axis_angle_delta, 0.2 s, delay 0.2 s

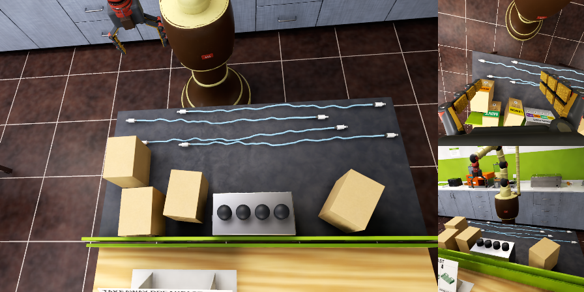R 448 -215 427, 0 0 -100, 0 100 0, 132. Base. Camera 1168 -29 1148, -38 -2 -93, 22 97 -11

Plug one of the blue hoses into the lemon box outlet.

position: 0.3 0.2 0.0; rotation: -0.78 0.62 0.07 0.1
base: 4.0 2.8 0.0
